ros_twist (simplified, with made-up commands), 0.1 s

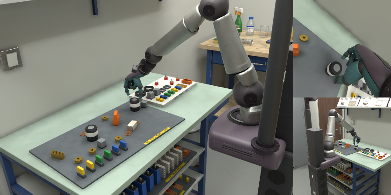R 576 63 90, 0 0 -100, 100 1 0, 38, tips 15 10 125, 15 83 126, 6 43 74, -10 40 66, -21 39 59. Base. Camera -256 1037 654, 56 -72 -41, -80 -60 -4

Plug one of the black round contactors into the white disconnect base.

twist: {linear: {x: -0.001, y: 0.004, z: -0.043}, angular: {x: 0.00, y: 0.00, z: 0.00}}
gripper: {position: 0.037}
thumb: {thumb_x: 0.000, thumb_y: 0.000, thumb_z: 0.000}
index: {index_x: 0.000, index_y: 0.000, index_z: 0.000}
middle: {middle_x: 0.000, middle_y: 0.000, middle_z: 0.000}
ring: {ring_x: 0.000, ring_y: 0.000, ring_z: 0.000}
little: {little_x: 0.000, little_y: 0.000, little_z: 0.000}
cmd_vel: {linear: {x: 0.000, y: 0.000}, angular: {z: 0.00}}
